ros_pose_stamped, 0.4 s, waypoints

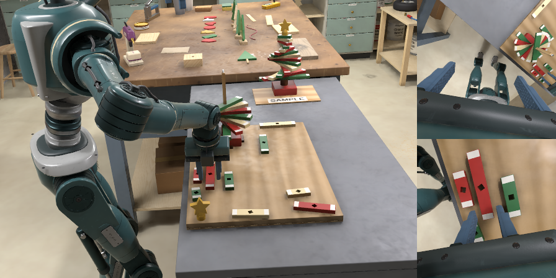R 278 -334 60, 11 24 -97, 88 -47 -1, 36. L 401 112 430, 0 0 -100, 0 -100 0, 110. Base. Camera -139 -1273 708, 36 81 -47, 90 -44 -7
right_pose: {position: {x: 0.2784, y: -0.3337, z: 0.0601}, orientation: {x: -0.850, y: -0.511, z: -0.109, w: 0.073}}
right_gripper: {position: 0.0362}
left_pose: {position: {x: 0.4015, y: 0.1116, z: 0.4304}, orientation: {x: 1.000, y: 0.001, z: 0.000, w: 0.000}}
left_gripper: {position: 0.1100}
base: {forward: 0.0000, left: 0.0000, turn_left: 0.000}

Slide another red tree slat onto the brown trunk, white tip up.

right_pose: {position: {x: 0.2785, y: -0.3356, z: 0.0369}, orientation: {x: -0.847, y: -0.514, z: -0.109, w: 0.074}}
